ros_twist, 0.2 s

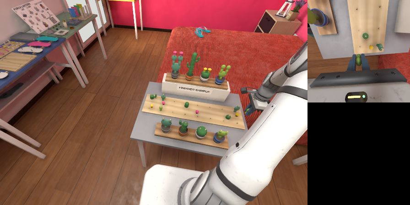R 518 -282 140, 0 -1 -100, 100 -5 0, 14. Base. Camera 0 162 752, 63 10 -77, 16 -99 0

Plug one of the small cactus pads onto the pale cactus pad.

twist: {linear: {x: -0.113, y: 0.099, z: 0.090}, angular: {x: 0.00, y: 0.00, z: 0.00}}
gripper: {position: 0.009}
cmd_vel: {linear: {x: 0.000, y: 0.000}, angular: {z: 0.00}}
